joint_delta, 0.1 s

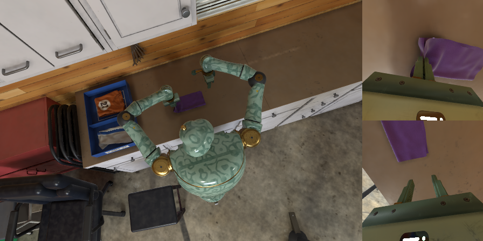R joints 119 33 -99 87 147 -116 2, 533 -169 113, -10 0 -100, 100 0 -10, 46. L joints 122 26 -115 102 130 -77 91, 496 87 29, 1 -10 -99, 1 -99 10, 2. Torso joints 252. Base. Camera -62 63 1246, 33 1 -94, -28 -95 -11

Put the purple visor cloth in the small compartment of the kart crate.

L508540508527500515500498 B500500500
